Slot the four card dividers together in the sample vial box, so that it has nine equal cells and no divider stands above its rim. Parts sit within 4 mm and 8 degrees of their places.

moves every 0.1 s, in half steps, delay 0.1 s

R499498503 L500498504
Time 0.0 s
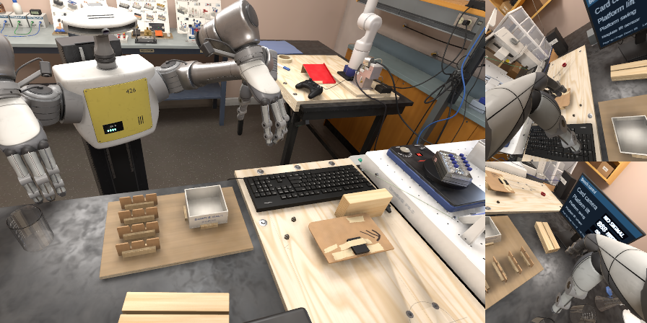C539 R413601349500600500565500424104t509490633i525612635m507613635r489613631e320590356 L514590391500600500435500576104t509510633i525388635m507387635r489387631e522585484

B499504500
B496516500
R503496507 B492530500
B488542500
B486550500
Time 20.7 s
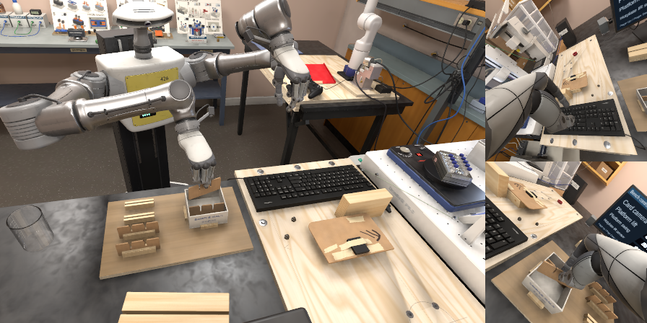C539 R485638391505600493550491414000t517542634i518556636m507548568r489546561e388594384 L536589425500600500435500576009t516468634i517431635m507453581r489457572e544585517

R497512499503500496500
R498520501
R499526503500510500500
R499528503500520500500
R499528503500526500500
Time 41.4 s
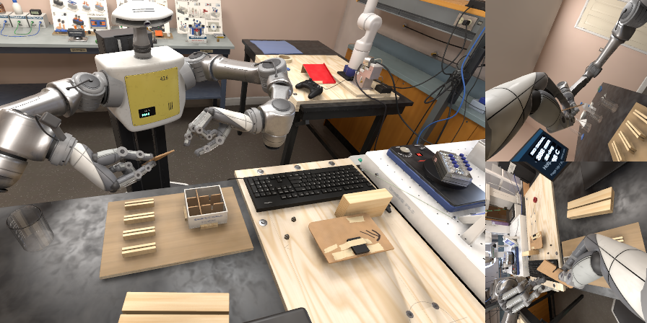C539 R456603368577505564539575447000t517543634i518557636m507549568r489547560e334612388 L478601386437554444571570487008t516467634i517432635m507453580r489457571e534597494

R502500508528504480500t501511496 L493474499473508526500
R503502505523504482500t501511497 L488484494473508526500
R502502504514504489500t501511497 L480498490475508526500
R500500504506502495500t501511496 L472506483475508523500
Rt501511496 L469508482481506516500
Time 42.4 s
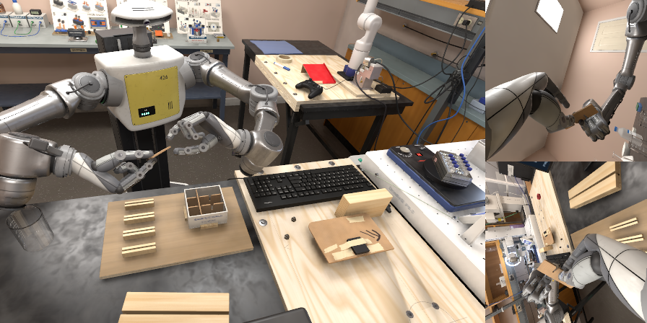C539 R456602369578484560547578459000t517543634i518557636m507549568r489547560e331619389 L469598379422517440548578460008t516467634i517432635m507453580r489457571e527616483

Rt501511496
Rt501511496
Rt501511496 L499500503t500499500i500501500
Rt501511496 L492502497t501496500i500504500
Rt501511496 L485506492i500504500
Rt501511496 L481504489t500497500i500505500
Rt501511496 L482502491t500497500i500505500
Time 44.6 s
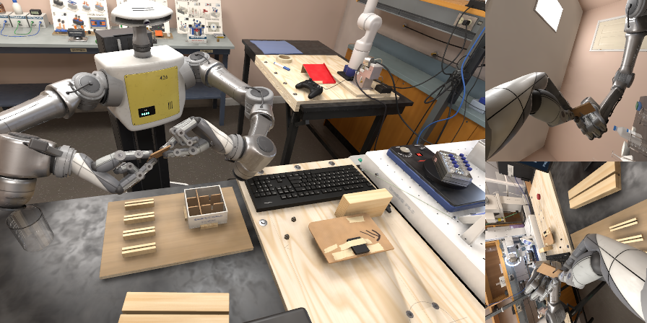C539 R456603369578484560547578459000t517541634i518558636m507549568r489547560e331619389 L465600376422517439548578460000t517459635i520447635m507453572r489456564e523617479

R499502503t500499500i500501500 L501502506t502485495m500500497r500499498
R496502500t500497500i500503500 L503500507
R486502494t499493499i499508499m500499503r500498503 L513496514501498497500i500510496m500499498r500499498
R473502484t499492500i499510500m500498505r500497507 L521492521505498496500
R457502481i499507500m500499508r500497507 L526490523514494491500
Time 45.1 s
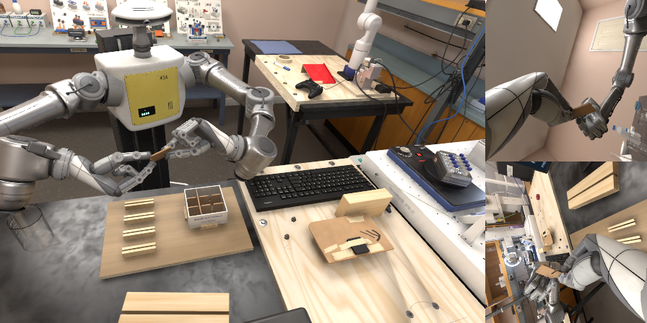C539 R454604367578484560547578459004t516536634i517564635m507548570r489546562e329619390 L467600377423519439550578461000t517460635i519447635m507452568r489455561e526617482

R443502479i499503500m499500505r500499506 L524490522520492486500
R432500479r500500504 L520490519525490483500
R426498480m500500502r500500503 L518490514529490482500
R424498481m500500502 L519490513530490479500t503483495i501509497r499499500
R427498482m500500502 L519492513530488479500
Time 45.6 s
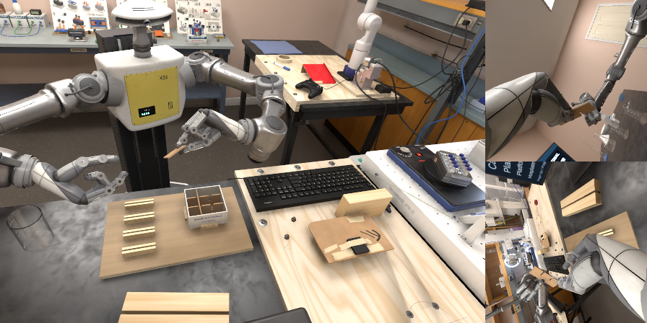C539 R437605360579484560547578459010t515532634i516569635m507547577r489544571e318618396 L473599381432543440563576483000t517460635i518447635m507452568r489454560e533602491

R439498485m500500502e475492517 L520492510530488479500
R457498489m500500502e486490511 L520494510530488479500
R476498496m500500502e495498503 L520500510530488479500e483434506
R489498501e503508496 L520510510530490479500e479436503
Re503506496 L519526511530490479500
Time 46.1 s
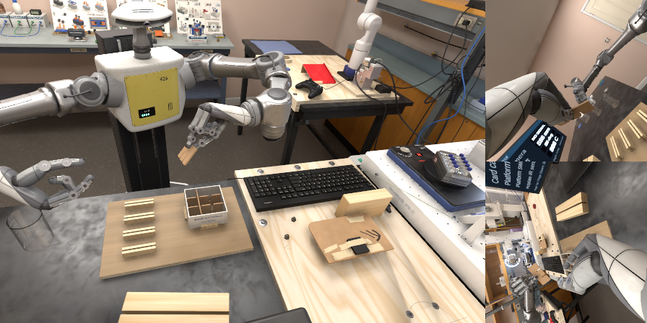C539 R424604357578484560547578459010t515532634i516569635m507547579r489544571e313615399 L479600383450571450577563511000t517459635i518445636m507452568r488453560e531584495

L518550509530488479500
L520564508528488480500
L518574509530488479500
L518578509530488479500
L515578508530488479500
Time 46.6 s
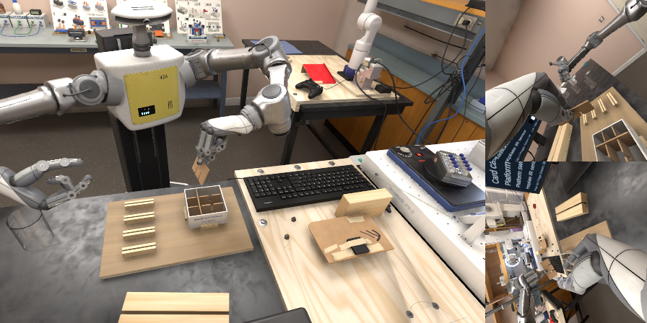C539 R424605357578484560547578459010t515532634i516569635m507547580r489544571e313615399 L485618386470590469584540536000t517459635i518445636m507452568r488453560e527578493

L514572506530490479500
L511564504527490478500
L506548504526490481500
L501532502521492483500
L499516503511496490500
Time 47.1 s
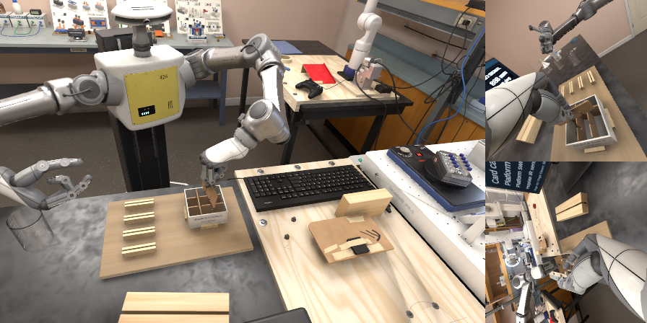C539 R424605357578484560547578459010t515532634i516569635m507547580r489544571e313615399 L489636387489599492585513551000t517459635i518445636m507452568r488453560e518575486

L500506504505498496500
hold
hold
hold
hold
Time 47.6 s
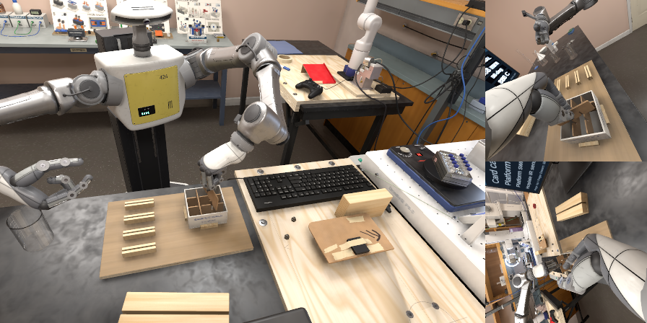C539 R424605357578484560547578459010t515532634i516569635m507547580r489544571e313615399 L489638387492600496585509553000t517459635i518445636m507452568r488453560e517575485

hold
L500500504502498495500
L500502504503496492500
L499506503503496492500
L499512503504502494500
L499518503503512496500
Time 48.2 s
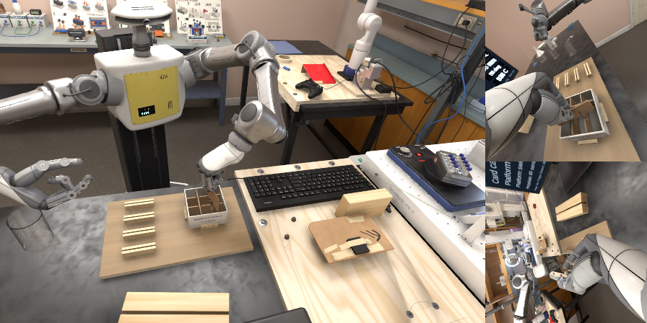C539 R424605357578484560547578459010t515532634i516569635m507547580r489544571e313615399 L490639387498600498584503554000t517459635i518445636m507452568r488453560e514574484

L500522504501522497500
L500522504500526500500
L498522505500526500500
L500522504500516500500
L499522503500506500500
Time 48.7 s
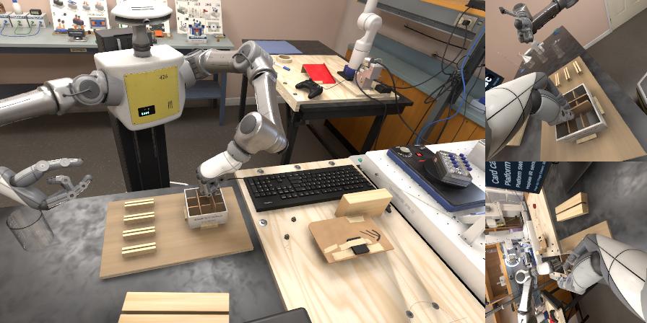C539 R424605357578484560547578459010t515532634i516569635m507547580r489544571e313615399 L489646387499600499593501536000t517458635i518445636m507452568r488453560e513582479

L500520504
L500516504
L500510504
L499506503
hold
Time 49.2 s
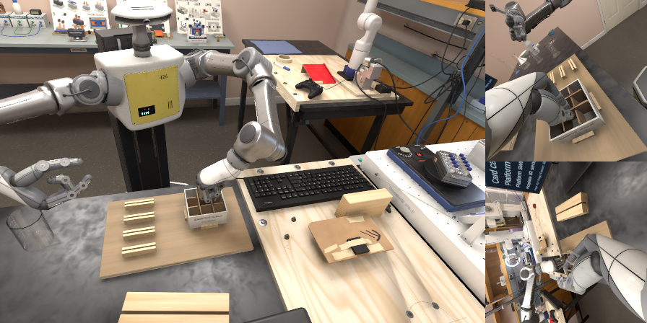C539 R424605357578484560547578459010t515532634i516569635m507547580r489544571e313615399 L489651387499600500594501535000t517458635i518445636m507452568r488453560e514585478

hold
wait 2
Lt501492497i501506498
Lt500499500i500499500
Lt500501500
hold
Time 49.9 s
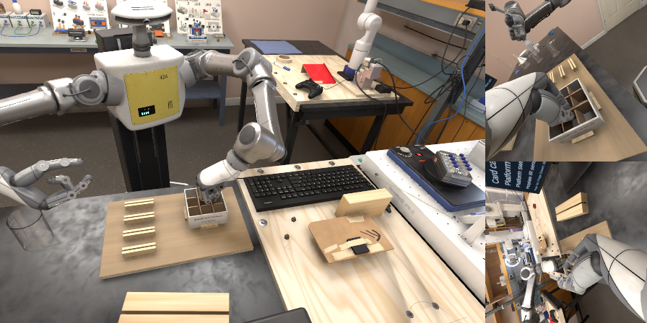C539 R424605357578484560547578459010t515532634i516569635m507547580r489544571e313615399 L489651387499600500594501535000t517460636i518443636m507452568r488453560e514585478

Lt500501500i500499500
hold
Lt499504499i499495500m500500501
Lt499507499i499492500m500501505r500502505
Lt499506499i499492500m500501504r501503507
Lt500502500m500501508r501503507
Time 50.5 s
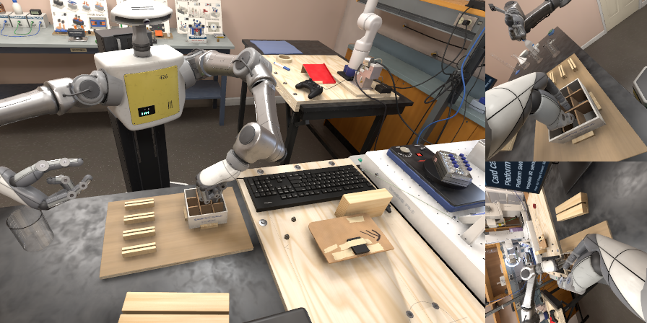C539 R424605357578484560547578459010t515532634i516569635m507547580r489544571e313615399 L489651387499600500594501535006t516467635i517436636m507453572r489456565e514585478

Lt500499500r500501506
Lm500500505r500500504
L500494504
L500486504m500500502
L500470504
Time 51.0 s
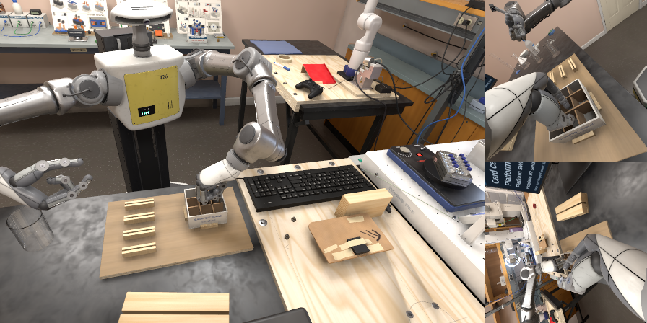C539 R424605357578484560547578459010t515532634i516569635m507547580r489544571e313615399 L489650387499600500594501535006t516466635i517434636m507453579r489457571e514584478

L500452504
L500436504
L500422504
L502418504
L500428504
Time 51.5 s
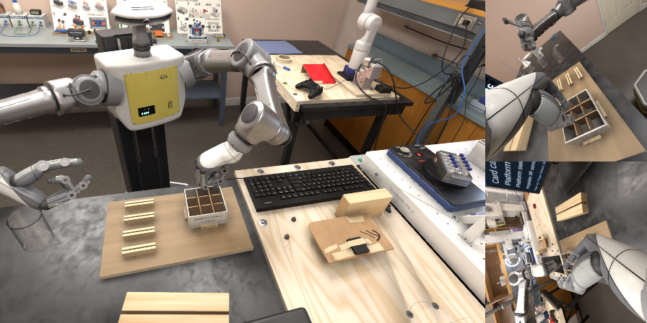C539 R424605357578484560547578459010t515532634i516569635m507547580r489544571e313615399 L489632387499600499594501535006t516466635i517434636m507453580r489457571e511577479

L500446504
L500464504
L499480503
hold
L500498504
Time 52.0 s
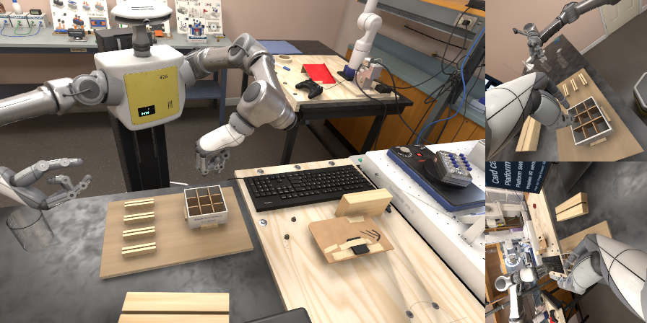C539 R424605357578484560547578459010t515532634i516569635m507547580r489544571e313615399 L489623387499600499594501535006t516466635i517434636m507453580r489457571e509575479

hold
hold
hold
hold
hold
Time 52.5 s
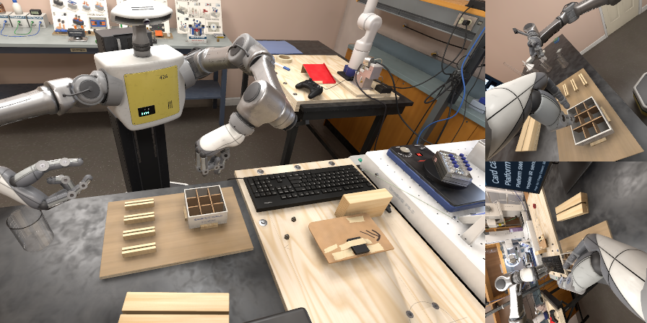C539 R424605357578484560547578459010t515532634i516569635m507547580r489544571e313615399 L489623387499600500594501535006t516466635i517434636m507453580r489457571e509575479

hold
hold
hold
hold
hold
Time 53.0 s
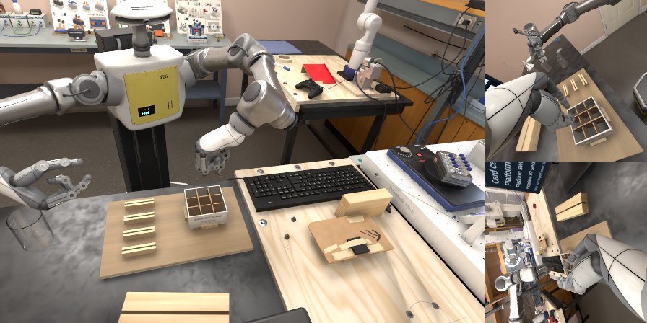C539 R424605357578484560547578459010t515532634i516569635m507547580r489544571e313615399 L489623387499600500594501535006t516466635i517434636m507453580r489457571e509575479

done
